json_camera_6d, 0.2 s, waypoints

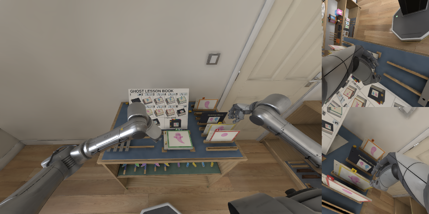R 439 74 651, 0 75 67, -2 -66 75, 18, tips 16 34 134, 25 67 135, 6 68 135, -11 68 132. L -58 165 624, -20 31 93, -81 -58 2, 29, tips 15 -28 134, 26 -73 135, 7 -73 135, -11 -44 71. Base. Head -12 41. Camera 1465, 0 -75 -66
{"right": {"position": [0.439, 0.074, 0.651], "rotation": [-1.000, 0.012, -0.014, -0.018, -0.665, 0.747], "gripper": 0.018, "thumb": [0.016, 0.034, 0.134], "index": [0.025, 0.067, 0.135], "middle": [0.006, 0.068, 0.135], "ring": [-0.011, 0.068, 0.132]}, "left": {"position": [-0.058, 0.165, 0.624], "rotation": [-0.549, 0.753, -0.364, -0.813, -0.582, 0.022], "gripper": 0.029, "thumb": [0.015, -0.028, 0.134], "index": [0.026, -0.073, 0.135], "middle": [0.007, -0.073, 0.135], "ring": [-0.011, -0.044, 0.071]}, "base": [0.000, 0.000, 0.000], "head": [-0.205, 0.724]}

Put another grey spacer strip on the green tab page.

{"right": {"position": [0.439, 0.074, 0.651], "rotation": [-1.000, 0.012, -0.013, -0.018, -0.665, 0.747], "gripper": 0.018, "thumb": [0.015, 0.034, 0.134], "index": [0.025, 0.067, 0.135], "middle": [0.006, 0.068, 0.135], "ring": [-0.011, 0.069, 0.132]}, "left": {"position": [-0.086, 0.165, 0.630], "rotation": [-0.445, 0.774, -0.451, -0.875, -0.483, 0.036], "gripper": 0.029, "thumb": [0.015, -0.028, 0.134], "index": [0.026, -0.073, 0.135], "middle": [0.007, -0.074, 0.135], "ring": [-0.011, -0.043, 0.071]}, "base": [0.000, 0.000, 0.000], "head": [-0.205, 0.724]}
